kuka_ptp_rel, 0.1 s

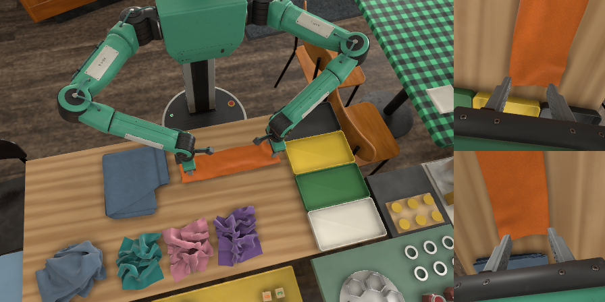R joints 98 37 -115 106 -89 69 -24, 553 -170 98, -1 0 -100, 100 1 -1, 56. L joints 99 39 -117 106 -89 67 -25, 556 190 97, 0 0 -100, -100 0 0, 56. Torso joints 646. Base. Camera 1034 -170 1293, -39 13 -91, 25 97 3

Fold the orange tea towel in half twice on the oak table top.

R: PTP_REL {A1 0.01, A2 0.02, A3 -0.02, A4 0.08, A5 -0.14, A6 -0.04, A7 0.09}
L: PTP_REL {A1 0.04, A2 0.03, A3 0.01, A4 0.12, A5 -0.03, A6 0.03, A7 0.09}
